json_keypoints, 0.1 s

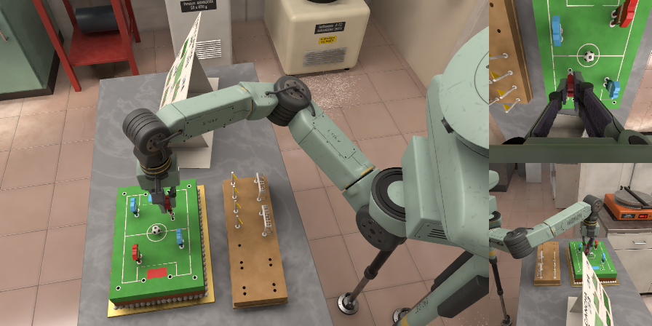R 739 45 138, 0 0 -100, 95 33 0, 9. Base. Camera 461 481 907, 12 -60 -79, -98 -20 0
{"arm": {"points": [739.0, 44.3, 258.1, 725.7, 39.7, 138.0, 753.2, 49.3, 138.1]}, "base": [0.0, 0.0, 0.000]}

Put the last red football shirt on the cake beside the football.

{"arm": {"points": [739.2, 45.4, 252.0, 726.9, 41.2, 132.0, 752.4, 50.0, 132.1]}}
